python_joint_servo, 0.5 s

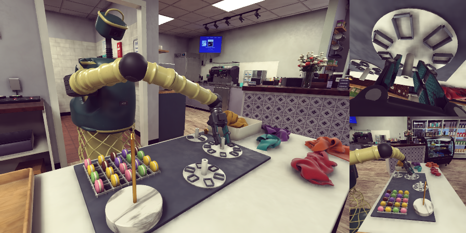R joints 103 -3 66 81 74 87 -59, 825 186 859, 50 -37 -79, 59 81 -1, 40. Torso joints 556. Camera 1190 -568 1180, -66 71 -24, 73 68 2
arm.servo_j([1.799, -0.052, 1.152, 1.407, 1.285, 1.517, -1.033])
arm.gripper.move(0.040)
torso.move(0.556)

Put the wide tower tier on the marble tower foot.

arm.servo_j([1.797, -0.048, 1.148, 1.412, 1.275, 1.505, -1.031])
arm.gripper.move(0.000)
